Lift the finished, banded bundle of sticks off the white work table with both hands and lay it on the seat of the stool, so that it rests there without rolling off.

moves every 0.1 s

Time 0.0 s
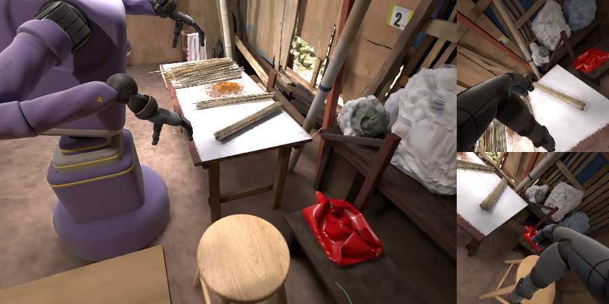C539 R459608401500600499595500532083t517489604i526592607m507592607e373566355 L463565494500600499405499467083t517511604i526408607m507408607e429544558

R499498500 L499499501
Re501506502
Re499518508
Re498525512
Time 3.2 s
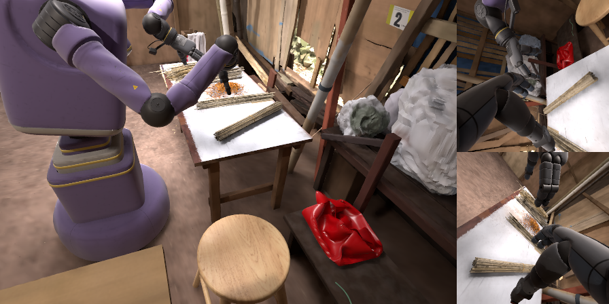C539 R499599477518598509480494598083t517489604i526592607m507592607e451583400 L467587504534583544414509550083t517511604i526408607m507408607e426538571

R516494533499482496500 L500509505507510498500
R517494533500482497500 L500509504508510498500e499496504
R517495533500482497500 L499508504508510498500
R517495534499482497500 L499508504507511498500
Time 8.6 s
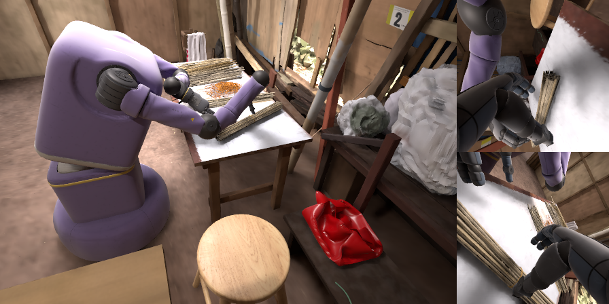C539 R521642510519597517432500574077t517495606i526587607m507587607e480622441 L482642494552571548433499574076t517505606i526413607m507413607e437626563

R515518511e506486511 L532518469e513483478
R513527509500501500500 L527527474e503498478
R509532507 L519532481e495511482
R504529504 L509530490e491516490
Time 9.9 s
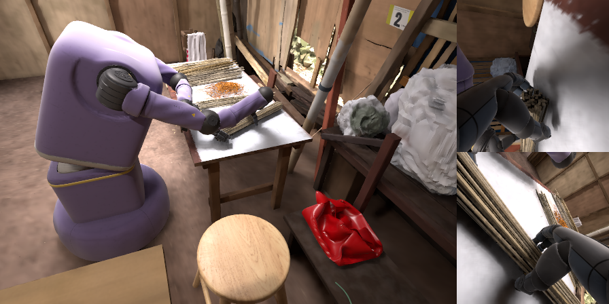C539 R527661514519597517433500574059t517503606i526577607m507577607e480621447 L493660483552571548433500574058t517497606i526423607m507423607e437627552

Ri500495500m500495500 Li500505500m500505500
Rt500503500i500495500m500495500 Lt500497500i500505500m500505500
Rt500503500i500495500m500495500 Lt499496500i500505500m500505500
Rt500504500i500495500m500495500 Li500505500m500505500
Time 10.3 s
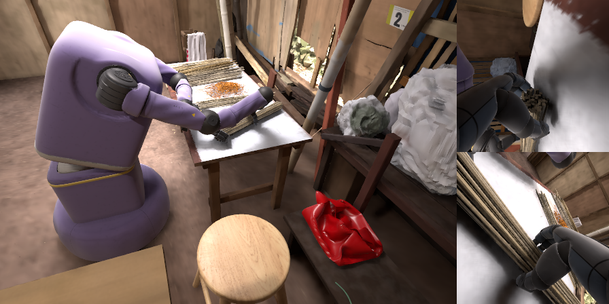C539 R527661514519597517433500574050t517507606i526572607m507572607e480621447 L493660483552571548433500574049t517493606i526428607m507428607e437627552

Rt500499500i500495500m500495500 Lt500496500i500505500m500505500
Ri500495500m500495500 Lt500502500i500505500m500505500
Rt500505500i500497500m500498500 Lt500499500i500501500m500501500
Rt500518498i500491498m500496499 Lt500489499i500507498m500504499
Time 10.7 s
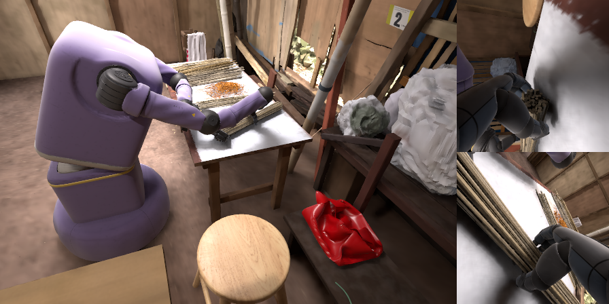C539 R527661514519597517433500574046t517507606i526568607m507568607e480621447 L493660483552571548433500574047t517493606i526431607m507431607e437627552

Rt501529495i500484495m500492498 Lt501476497i500514497m500507499
Rt502530494i500481494m500491498 Lt502469494i500519495m500510498
Rt502531493i500479493m500488497
Lt502469493i500521494m500512498
Lt502470493
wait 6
R498498501
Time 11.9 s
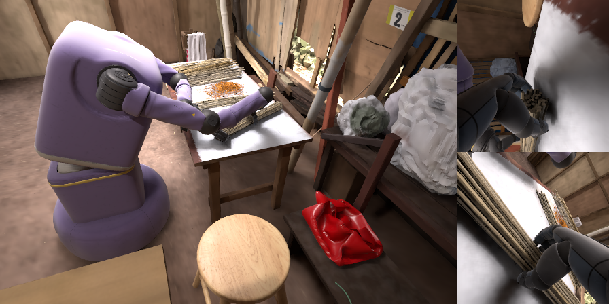C539 R527661514519597517433500574043t517509606i526568606m507568606e480621447 L493661483552571548433499574042t517490606i526433607m507433607e437627552

hold
hold
R499498500
R499496500 L499497500
R499488500 L499489500
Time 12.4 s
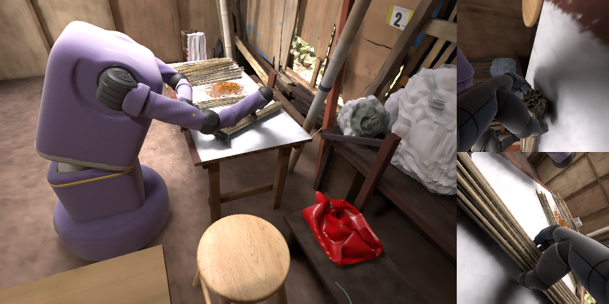C539 R527660514519597517433500574043t517509606i526568606m507568606e480621447 L493660483552571548433499574042t517490606i526432607m507432607e437627552

R499478499 L499479500500501499500
R498466493500503500500 L496468497500503499500
R497460485500506500500 L492463494499505500500
R496464473501511500500 L486465488499510500500e507486503
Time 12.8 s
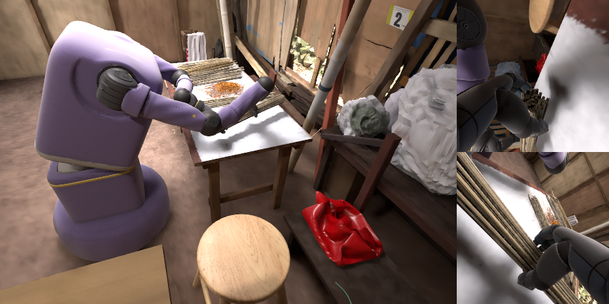C539 R527647510520597516437501578043t516509606i526568606m507568606e481620443 L491647481555571544438500578042t517490606i526432607m507432607e440624552

R495473462501515500500 L481473483500515500500
R493482455500517501500 L479483481500517500500
R492490454500518501500 L479491480500518500500
R490496454500518501500 L479497481500517499500
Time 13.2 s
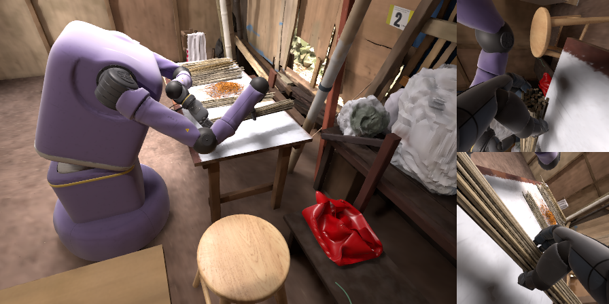C539 R524641491523597510460500592043t516510606i526568606m507568606e478625424 L482641472564571528460500592042t518490606i526432607m507432607e441620553

R488499452500518500500t504530493 L479501481500518499500
R486501451500518500500 L479503481500518500500
R484503452501517501500 L480504481499517501500
R483504453501517502500 L480504481499517501500
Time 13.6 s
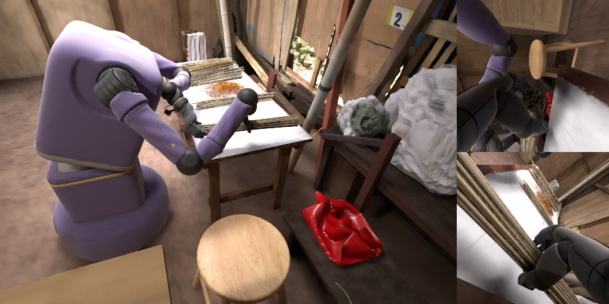C539 R519643469525597504486500599043t516510606i526568606m507568606e468631404 L473642462569571510485500599042t518490606i526432607m507432607e441620553

R481504453500517502500 L481504481500517500500t500470493m500512497e502496501
R480503453500517501500 L482504482500517501500
R479504454500517502500 L482503482499517501500
R477505455500516502500 L483504482499517501500
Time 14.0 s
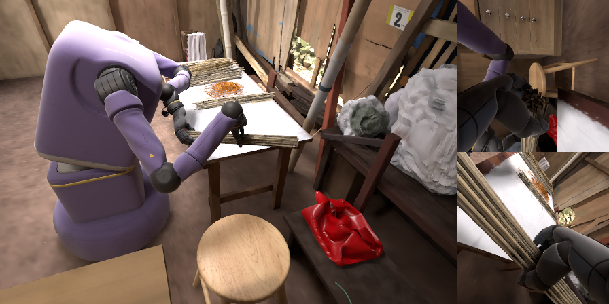C539 R510645449523597497511500599043t516509606i526568606m507568606e453631384 L464644454569572492512500599042t518490606i526432607m507432607e442618552

R475505455501516502500 L483504482500516502500e500502495
R474504457501516502500e454498473 L484503483500516502500e497506493
R473505458501516502500t506530493e451503481 L484504483500516502500e498504493
R472506459501516502500e448508490 L485504482500515501500e498502491
